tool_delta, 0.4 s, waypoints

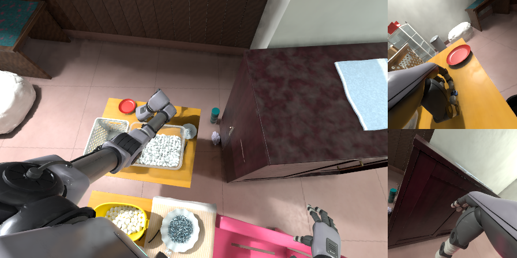R 379 685 -83, 9 97 22, 53 -24 82, 96, tips 15 -12 123, 26 105 124, 5 106 125, -16 106 122, -40 102 103. L -265 908 427, 0 100 0, 100 0 7, 6, tips 16 -32 108, 22 -64 110, 5 -43 74, -11 -40 66, -27 -38 60. Base. Head 38 69. Camera 905, 0 93 36, 100 0 0

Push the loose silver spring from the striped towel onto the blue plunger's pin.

R500500500 L500500500500500500510t500507500i500497500m500500500r500500500l500500500
